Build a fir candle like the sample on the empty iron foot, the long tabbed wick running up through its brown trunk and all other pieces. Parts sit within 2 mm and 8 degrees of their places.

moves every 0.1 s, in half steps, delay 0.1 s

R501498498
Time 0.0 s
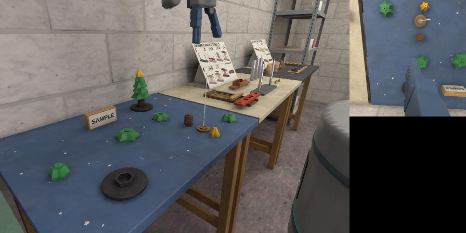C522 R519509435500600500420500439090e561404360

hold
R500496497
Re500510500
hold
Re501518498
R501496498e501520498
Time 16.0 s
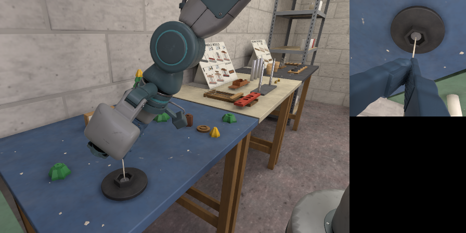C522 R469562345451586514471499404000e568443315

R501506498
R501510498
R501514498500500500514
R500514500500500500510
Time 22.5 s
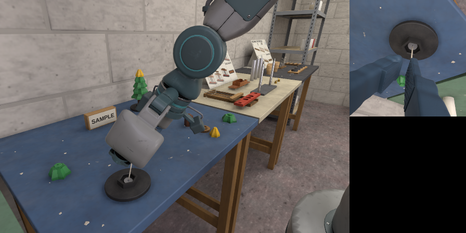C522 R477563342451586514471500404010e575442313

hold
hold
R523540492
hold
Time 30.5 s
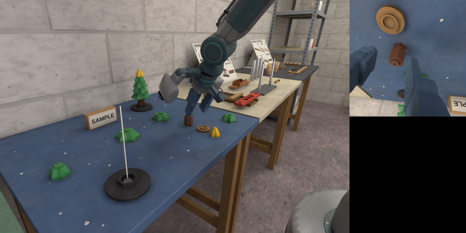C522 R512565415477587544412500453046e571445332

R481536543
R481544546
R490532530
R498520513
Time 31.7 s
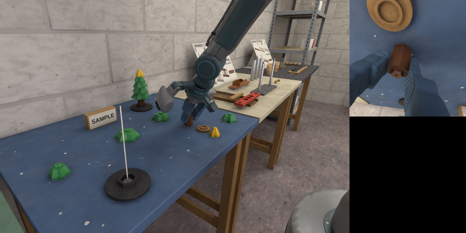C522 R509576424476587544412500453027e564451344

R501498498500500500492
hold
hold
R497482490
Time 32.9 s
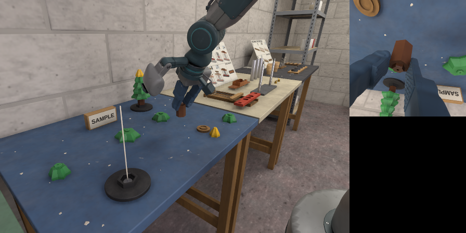C522 R499554402473586542416500445027e575443321

R459440411499488502500
R456440411499488502500
R454442410499486502500
R454446410497486500500
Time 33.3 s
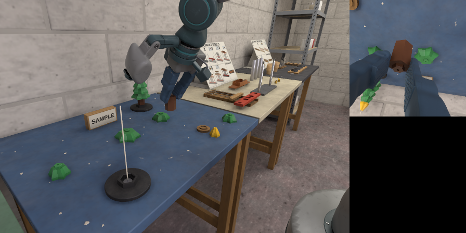C522 R490541383469586540422500438027e582441313

R454448407497486500500
R452452406497486500500
R449452406499488502500
R451458407499488502500
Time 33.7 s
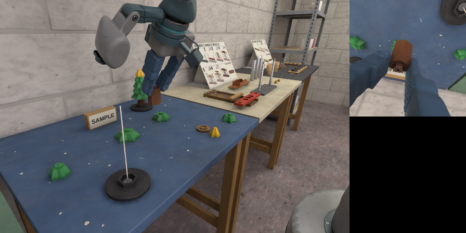C522 R480531364465587536428500431027e586441310

R455464408499488502500
R463474421499490502500
R471486437497494500500
R480494456
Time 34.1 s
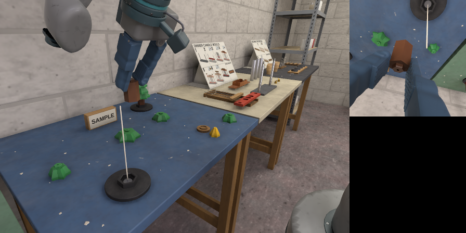C522 R471524346462586534433500426027e585441309

R488498469
R496498482
hold
hold
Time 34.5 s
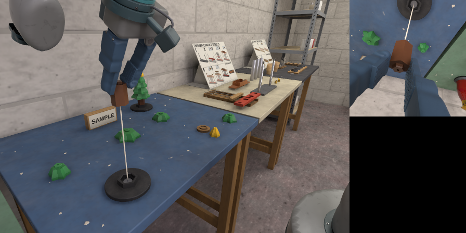C522 R469525341462587533433499426027e583441309

hold
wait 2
R504496501
hold
hold
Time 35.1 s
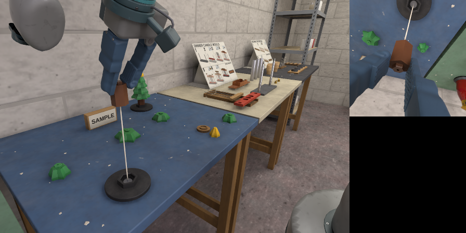C522 R469524341462587533433499426027e584441309

hold
R503512500504500505500
R503528500504500508500
R503544500502500507500
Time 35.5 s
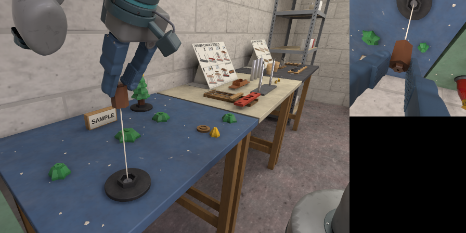C522 R469528341460585534433499426027e584441309

R503556500
R502576501
R503592500
R503602500
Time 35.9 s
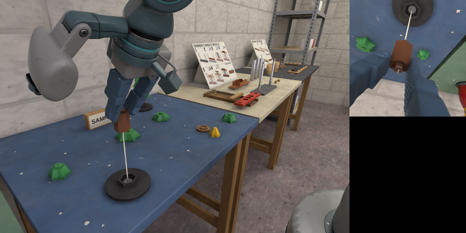C522 R469544341459585534433498426027e577441310

R504604498
R504588498
R502566497
R504542498
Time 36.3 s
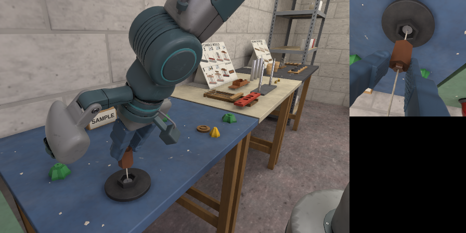C522 R469563341459584534433498426027e565444311

R504528498
R506514499
R503506500
hold
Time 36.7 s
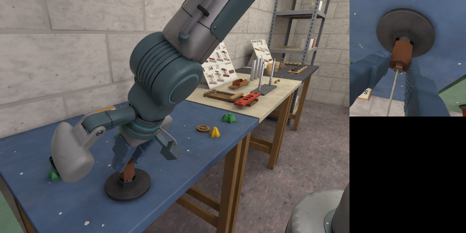C522 R469567341459584534433498426027e562445311

R502498501
hold
hold
R501498498502498501500
R501500498502496501500
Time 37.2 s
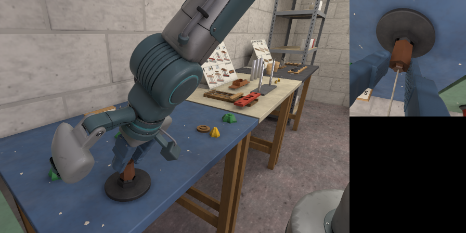C522 R469567341459584534434498425027e562445311

R503504500
R503506500
R504508498
R504506498
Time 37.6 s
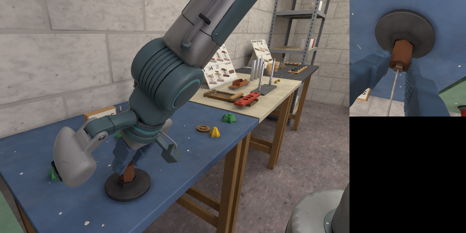C522 R469569341458584534434498424027e561445311

R503508500500502500500
R503506500500504500500
R503502500
hold
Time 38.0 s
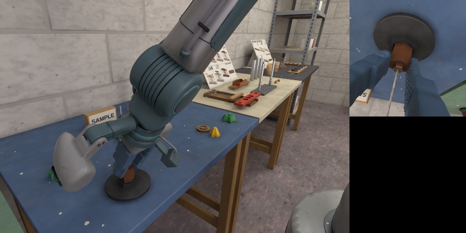C522 R469570341459584535433498426027e559446311

hold
R503500500497500500517
hold
R503500500500500500500
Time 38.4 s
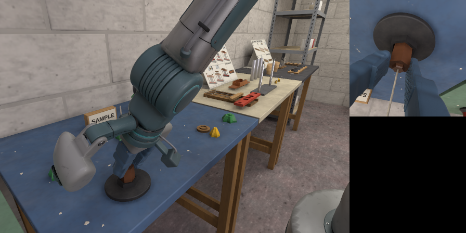C522 R469571341459584534433498426030e559446311

hold
hold
hold
hold
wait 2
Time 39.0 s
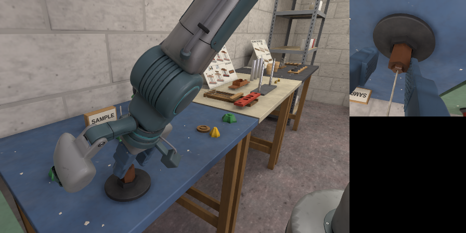C522 R469571341459584535433498426044e559446311

R502484494
R505472484
R523464465
R541460451500500500540
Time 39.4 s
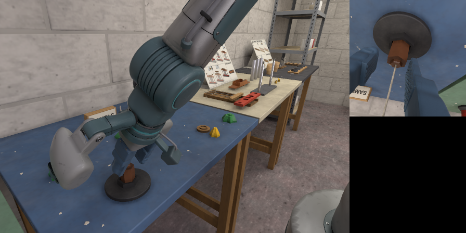C522 R471566337459584535433498426044e564444310

R544438453
R533416465500502497500
R520402483499504494500
R509396494498504493500
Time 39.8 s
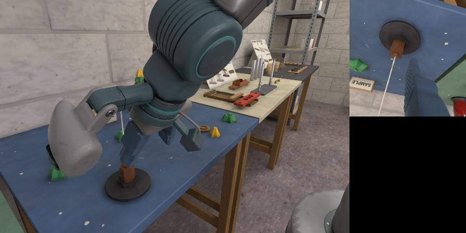C522 R478551330460585536432499427084e581441308

R501392506498504493500
R495392516499504494500
R489402539500504493500
R482418561500504493500
